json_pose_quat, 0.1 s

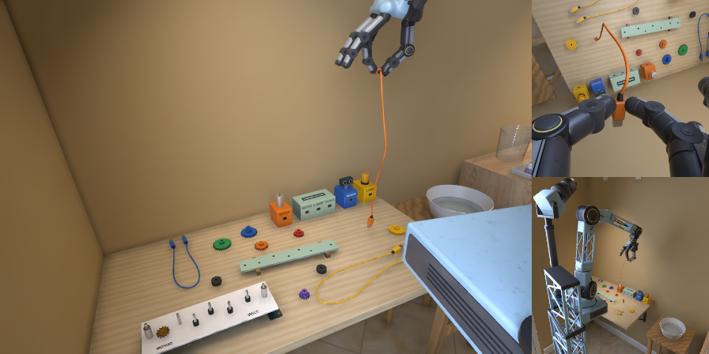R 567 98 512, 2 23 -97, 8 97 24, 9, tips 0 -17 175, 30 95 176, 0 15 177, -30 95 176. Camera -198 491 610, 90 -9 -43, -14 -99 -7
{"arm": {"position": [0.567, 0.098, 0.512], "rotation": [0.007, 0.042, 0.992, 0.119], "gripper": 0.009, "thumb": [0.000, -0.017, 0.175], "index": [0.030, 0.095, 0.176], "middle": [0.000, 0.015, 0.177], "ring": [-0.030, 0.095, 0.176]}}

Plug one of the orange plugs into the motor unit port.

{"arm": {"gripper": 0.000, "thumb": [0.000, 0.008, 0.164], "middle": [0.000, -0.020, 0.158]}}
